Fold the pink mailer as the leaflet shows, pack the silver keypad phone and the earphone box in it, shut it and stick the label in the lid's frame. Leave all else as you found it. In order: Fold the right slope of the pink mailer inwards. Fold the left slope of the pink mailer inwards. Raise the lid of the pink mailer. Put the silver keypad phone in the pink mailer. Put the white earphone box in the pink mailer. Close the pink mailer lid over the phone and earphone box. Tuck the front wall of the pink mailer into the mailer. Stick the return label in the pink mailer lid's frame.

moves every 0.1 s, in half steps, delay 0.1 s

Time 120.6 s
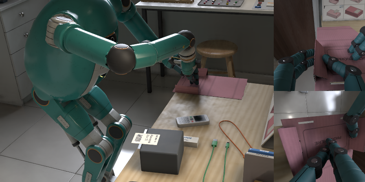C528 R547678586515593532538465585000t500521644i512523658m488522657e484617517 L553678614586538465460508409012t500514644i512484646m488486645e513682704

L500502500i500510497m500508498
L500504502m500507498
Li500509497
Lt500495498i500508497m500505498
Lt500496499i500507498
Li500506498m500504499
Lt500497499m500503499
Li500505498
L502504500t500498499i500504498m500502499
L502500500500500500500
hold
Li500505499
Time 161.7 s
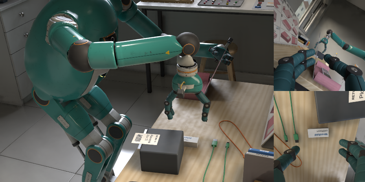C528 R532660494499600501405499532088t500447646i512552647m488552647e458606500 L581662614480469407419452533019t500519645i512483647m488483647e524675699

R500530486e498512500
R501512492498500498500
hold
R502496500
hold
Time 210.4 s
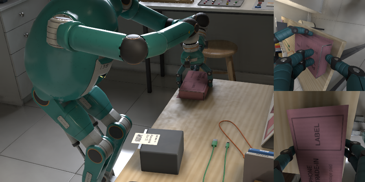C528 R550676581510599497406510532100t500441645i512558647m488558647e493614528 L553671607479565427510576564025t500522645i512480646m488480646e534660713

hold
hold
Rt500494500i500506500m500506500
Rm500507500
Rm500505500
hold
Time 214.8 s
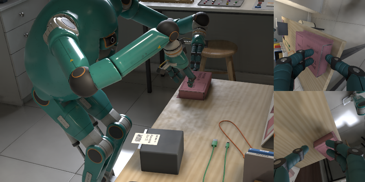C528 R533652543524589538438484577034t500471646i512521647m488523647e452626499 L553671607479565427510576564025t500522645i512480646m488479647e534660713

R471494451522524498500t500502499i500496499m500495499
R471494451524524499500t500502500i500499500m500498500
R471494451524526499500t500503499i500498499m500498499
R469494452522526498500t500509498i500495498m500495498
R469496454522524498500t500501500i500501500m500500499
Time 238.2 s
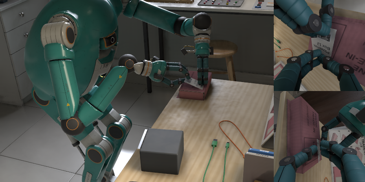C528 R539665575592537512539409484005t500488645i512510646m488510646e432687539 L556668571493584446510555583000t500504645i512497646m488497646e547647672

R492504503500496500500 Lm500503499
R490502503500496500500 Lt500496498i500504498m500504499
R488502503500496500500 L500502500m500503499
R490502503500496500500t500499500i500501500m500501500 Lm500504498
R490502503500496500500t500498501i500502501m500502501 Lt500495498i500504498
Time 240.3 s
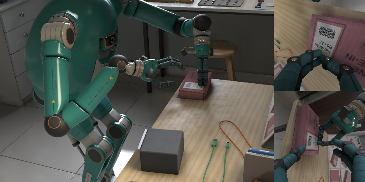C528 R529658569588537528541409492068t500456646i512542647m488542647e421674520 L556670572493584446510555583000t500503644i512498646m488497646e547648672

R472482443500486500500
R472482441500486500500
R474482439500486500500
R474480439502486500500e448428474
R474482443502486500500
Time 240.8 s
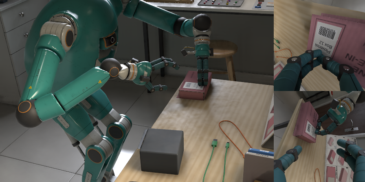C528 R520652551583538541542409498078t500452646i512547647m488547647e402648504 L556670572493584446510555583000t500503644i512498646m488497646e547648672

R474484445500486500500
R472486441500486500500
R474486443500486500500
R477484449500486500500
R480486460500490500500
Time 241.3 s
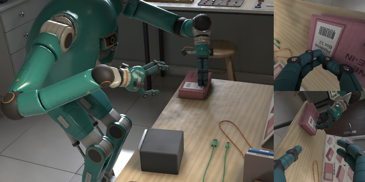C528 R513647535577537551542409503078t500452646i512547647m488547647e396647506 L556670572493584446510555583000t500503644i512497646m488497646e547648672

R485490472500494500500
R492494485500496500500
hold
R500500498
hold
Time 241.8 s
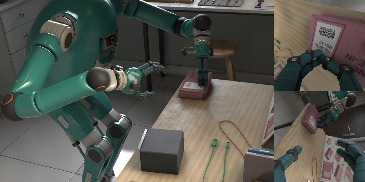C528 R510645530575537555541409505078t500452646i512547647m488547647e396647506 L556670572493584446510555583000t500503644i512497646m488497646e547648672

hold
L500504500
hold
L500506500
Lt500493497
hold
L500506498
Lt500494497m500506497
Li500506497
hold
Li500507497m500507497
L498508498t500494497
L499508494
L497506490
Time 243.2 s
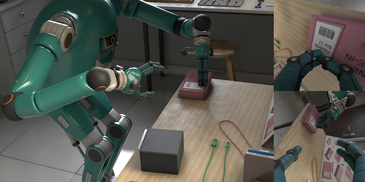C528 R510645530575537555541409505078t500452646i512547647m488547647e396647506 L556670572493584445510555583000t500502643i512497646m488497646e547648672

L495506487
L494506485
L494506485
L496508485
L495508487502500500500
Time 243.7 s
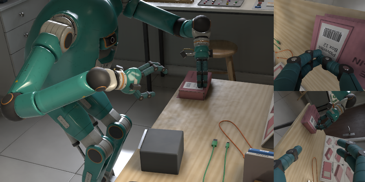C528 R510645530575537555541409505078t500452646i512547647m488547647e396647506 L554670568493584445510555583000t500502643i512497646m488497646e547648669

L495508489
L497506492
L497506494
hold
hold
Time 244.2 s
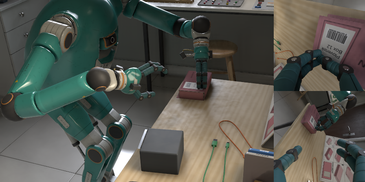C528 R510645530575537555541409505078t500452646i512547647m488547647e396647506 L554670566494584446510554583000t500502643i512497646m488497646e546647667

hold
L498508500
L494508501
L488506503
L483506504
L481508506
L481508508
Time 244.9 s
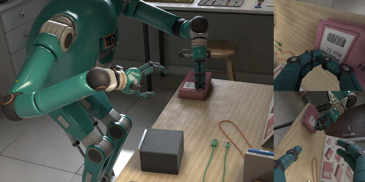C528 R510645530575537555541409505078t500452646i512547647m488547647e396647506 L552670567494584446510555583000t500502643i512497646m488497646e546648668

L479508510
L479508508
L479508508
L479508508
L479508508
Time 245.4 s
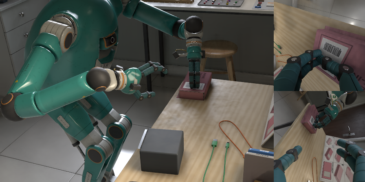C528 R510645530575537555541409505078t500452646i512547647m488547647e396647506 L547670569494584446510555583000t500501643i512497646m488497646e546650670

L479508508
L479508508
L479508508
L483508510
L488508515
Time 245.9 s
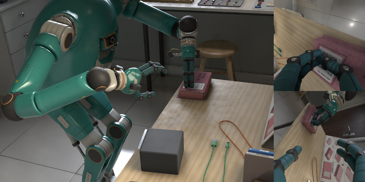C528 R510645530575537555541409505078t500452646i512547647m488547647e396647506 L541670571494584446510555583000t500501643i512497646m488497646e545651671

L494508517
L500508520
L506508521t500498500i500505498m500505498
L508508521t500500501i500504499m500503499
L508508523
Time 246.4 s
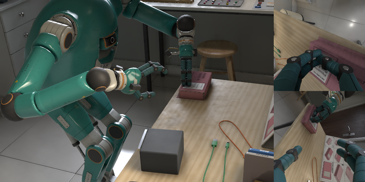C528 R510645530575537555541409505078t500452646i512547647m488547647e396647506 L540670575493584445510555583000t500501643i512496646m488496646e545652675

L510508523i500504499
L510508519i500504498
L515508512
L519508506
L522508500t500499500i500505498m500505498
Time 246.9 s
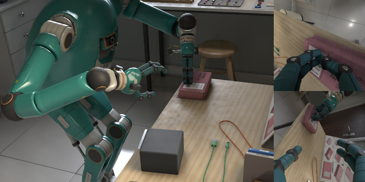C528 R510645530575537555541409505078t500452646i512547647m488547647e396647506 L543670579493584446510555583000t500501643i512495647m488495647e546652679

L523508496t500498499i500506497m500506497
L523508494
L521506492
L521506492t500496498i500508497m500507497
L521508492m500508497
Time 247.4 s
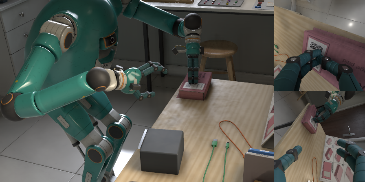C528 R510645530575537555541409505078t500452646i512547647m488547647e396647506 L548670578493584446510555583000t500501643i512496646m488496646e546650678

L523506494t500495498
L523506494t500497499m500507498
L521506494t500501501i500503499m500503499
L521508492
L521508492
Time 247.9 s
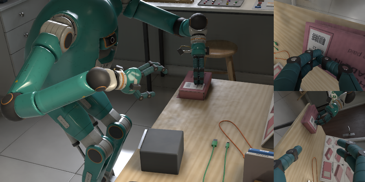C528 R510645530575537555541409505078t500452646i512547647m488547647e396647506 L553670576493584446510555583000t500501643i512496647m488496647e547649677

L517508492t500499500i500504498m500504498
L507508489i500505498m500505498
L498508486
L490508485t500498499i500506498m500506498
L483508486
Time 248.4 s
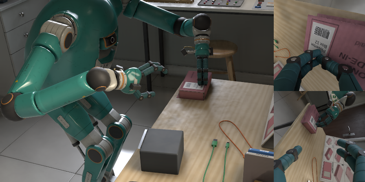C528 R510645530575537555541409505078t500452646i512547647m488547647e396647506 L556670574493584446510555583000t500501643i512496647m488496647e547648674

L481508492
L480506498
L479508504
L479508506
L481508506
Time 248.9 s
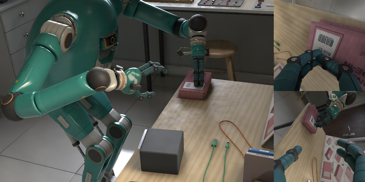C528 R510645530575537555541409505078t500452646i512547647m488547647e396647506 L551670572494584446510555583000t500501643i512496647m488496647e546649673

L485508504
L487508505
hold
Lt500497499i500507497m500506497
Lt500499500i500505498m500505498
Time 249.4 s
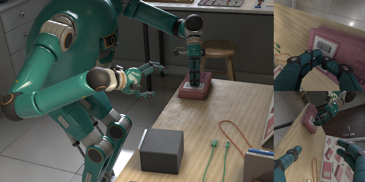C528 R510645530575537555541409505078t500452646i512547647m488547647e396647506 L548670573494584446510555583000t500501643i512496647m488496647e546650674

hold
hold
L498510502
L498512502
hold
L498514502
hold
hold
Lm500505498
hold
L498516500
hold
hold
hold
L498514502
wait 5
L498516500
hold
L496514502
L496510502
L496506502
L498500502
L500492504t500502501i500503499m500503499
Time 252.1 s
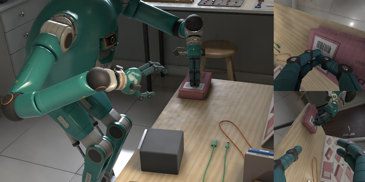C528 R510645530575537555541409505078t500452646i512547647m488547647e396647506 L548670573494584446510555583000t500500643i512496647m488496647e546650674

L503484506
L505476509
L505472511t500498499i500503498
L503482508m500503498
Lt500497499i500504498m500504498
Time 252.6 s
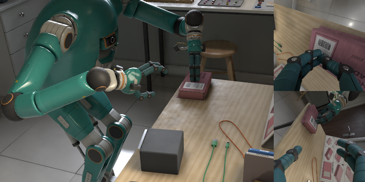C528 R510645530575537555541409505078t500452646i512547647m488547647e396647506 L549665575493584446510554583000t500503644i512497647m488496647e547648675

Lt500496498i500505498m500505498
Lt500495498m500505498
Lt500496498
Li500504498m500504498
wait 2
L501492512496500500500t500499499i500502499m500502499
L503484528492498501500t500514503i500486502m500486502
L507474545488498503500t500533503i500470502m500470502
L510466555486498502500t500544501i500458500m500458500
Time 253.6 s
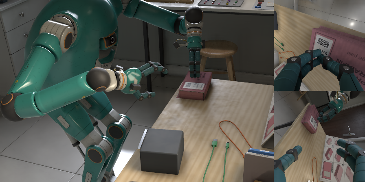C528 R510645530575537555541409505078t500452646i512547647m488547647e396647506 L549662580493582443509558581001t500509645i512491647m488491647e548648682

L509468561484498500500t500533499
L509474563484500500500i500480498m500480498
L507480565486500502500i500492499
L507486565488498503500
L509490567488498503500
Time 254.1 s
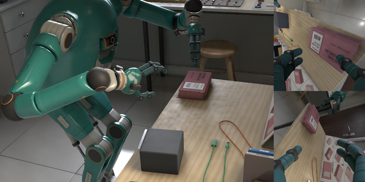C528 R510645530575537555541409505078t500452646i512547647m488547647e396647506 L552654597494572431507569572078t500548646i512453647m488453647e544651703

L509492565486500502500
L511490566486500502500
L511484566488498501500
L510484559488498501500
L507490549490498501500
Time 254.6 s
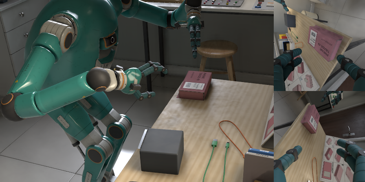C528 R510645530575537555541409505078t500452646i512547647m488547647e396647506 L554651614494564423505577563079t500548646i512453647m488452647e536652719

L504494537492500501500
L501496524496500502500
L501498512
hold
hold
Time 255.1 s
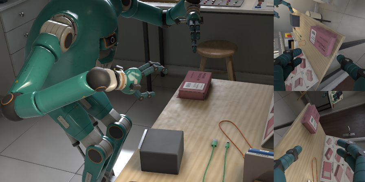C528 R510645530575537555541409505078t500452646i512547647m488547647e396647506 L555649623494559419504581558079t500548646i512453647m488452647e530653727

hold
hold
hold
hold
hold
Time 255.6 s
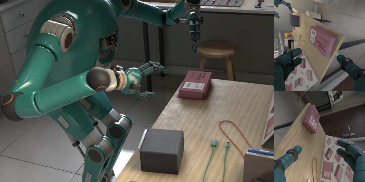C528 R510645530575537555541409505078t500452646i512547647m488547647e396647506 L555649623494559419504581559079t500548646i512453647m488452647e530653727

hold
hold
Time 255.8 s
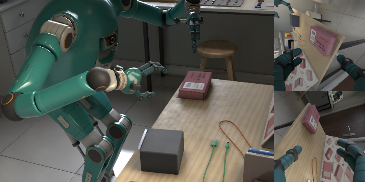C528 R510645530575537555541409505078t500452646i512547647m488547647e396647506 L555649623494559419504581559079t500548646i512453647m488452647e530653727

hold
hold
hold
hold
hold
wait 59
done
